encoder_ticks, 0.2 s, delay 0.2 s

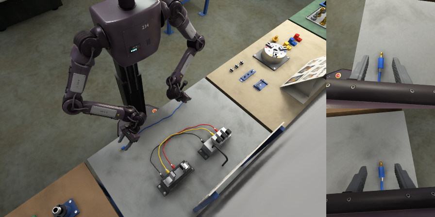R joints 14 42 -74 97 34 -101 -63, 331 -298 49, 6 -67 -74, -100 -9 0, 56. L joints 15 35 -79 97 37 -111 -52, 279 236 49, -6 66 -75, 100 9 0, 47. Torso joints 940. Base. Camera 839 -374 1209, -42 31 -85, 58 81 0
2210,2523,1211,3146,2433,894,1331,56,2214,2451,1151,3157,2466,783,1454,47,940,0,0,2048

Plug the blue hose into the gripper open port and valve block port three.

2189,2489,1223,3079,2427,945,1330,36,2186,2420,1179,3085,2467,835,1437,36,940,0,0,2048
